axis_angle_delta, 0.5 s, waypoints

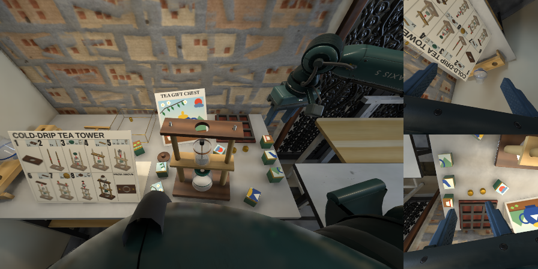R 394 -341 320, 14 0 -99, 3 100 1, 49. L 385 398 415, 43 19 -88, -42 91 -1, 107. Base. Head -15 48. Camera 105 -20 653, 65 -17 -74, -26 -97 0

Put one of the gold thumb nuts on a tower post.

right position: 7.1 1.5 -5.4; rotation: 0.07 0.19 -0.98 26.7
left position: 0.0 0.0 0.0
base: 0.0 0.0 0.0
head: -0.1 -0.1
